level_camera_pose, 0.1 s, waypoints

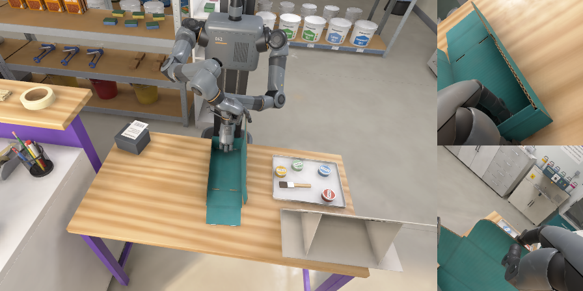R 82 690 763, 8 100 -1, 100 -8 -4, 0, tips 35 78 94, 30 111 120, 6 40 65, -13 38 59. L 53 923 863, 0 95 32, -1 -32 95, 5, tips 16 -38 122, 25 -59 125, 6 -60 122, -14 -61 120. Base. Camera 1752, 3 73 68, 100 -3 0
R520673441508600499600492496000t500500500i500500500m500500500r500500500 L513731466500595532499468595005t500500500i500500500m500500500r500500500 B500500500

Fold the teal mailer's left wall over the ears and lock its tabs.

R516673441508600501600492496000i500499500 L513731466499595532498468595000t503476489i498518492m500510495r500502499
